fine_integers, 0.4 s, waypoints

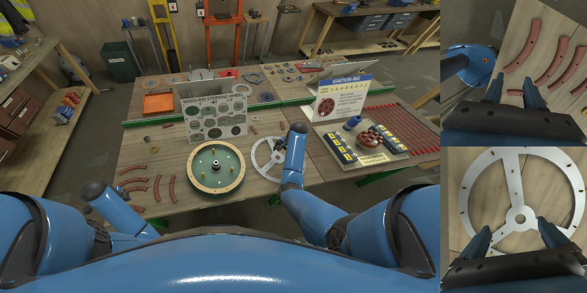R 544 -383 88, -1 -1 -100, 77 64 -1, 94. L 267 438 105, 0 0 -100, 93 37 0, 40. Base. Camera 101 -1 848, 55 -1 -83, -2 -100 0
54384,-38274,8820,-13339,-28372,177,9380,26711,43775,10531,17560,26039,-14,4021,0,0,0

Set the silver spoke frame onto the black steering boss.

56203,-38181,5034,-13373,-28431,103,9380,26686,43775,10536,17539,26052,-40,4021,-4,-7,0
